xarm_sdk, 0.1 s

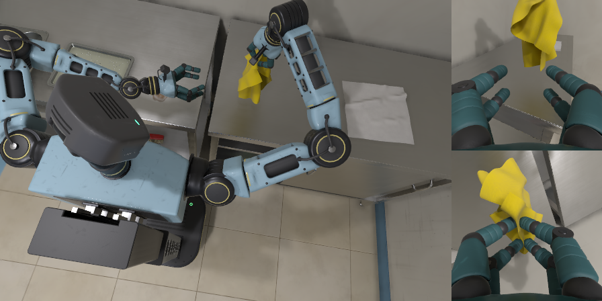R 490 -294 1190, 32 14 -94, 42 87 27, 0, tips 18 -18 129, 19 -2 128, -19 2 132, -19 -13 131. L 433 -112 1071, 39 -91 -13, -92 -39 -1, 49, tips 19 33 131, 19 -33 131, -19 -33 131, -19 33 131. Camera -83 -220 1822, 36 -3 -93, 16 -98 9
right.set_servo_cartesian([490.3, -294.4, 1189.7, 164.2, 12.6, 150.8])
right.set_gripper_position(0)
right.move_thumb(18.4, -18.1, 129.1)
right.move_index(18.6, -2.4, 127.8)
right.move_middle(-18.6, 2.4, 132.0)
right.move_ring(-18.6, -12.6, 130.7)
left.set_servo_cartesian([433.4, -112.4, 1070.7, -173.5, -82.5, -73.3])
left.set_gripper_position(375)
left.move_thumb(18.6, 32.6, 130.9)
left.move_index(18.6, -32.9, 130.9)
left.move_middle(-18.6, -32.6, 131.0)
left.move_ring(-18.6, 32.9, 131.2)

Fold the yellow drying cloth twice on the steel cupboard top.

right.set_servo_cartesian([494.7, -284.1, 1198.8, 166.0, 15.4, 159.8])
right.move_thumb(18.4, -2.2, 123.1)
right.move_index(18.6, -23.3, 112.9)
right.move_middle(-18.6, -28.2, 110.4)
right.move_ring(-18.6, 16.8, 113.9)
left.set_servo_cartesian([441.6, -131.9, 1063.2, -175.9, -78.4, -76.8])
left.set_gripper_position(378)
left.move_thumb(18.6, 32.8, 130.9)
left.move_index(18.6, -33.1, 131.0)
left.move_middle(-18.6, -32.9, 131.1)
left.move_ring(-18.6, 33.1, 131.2)
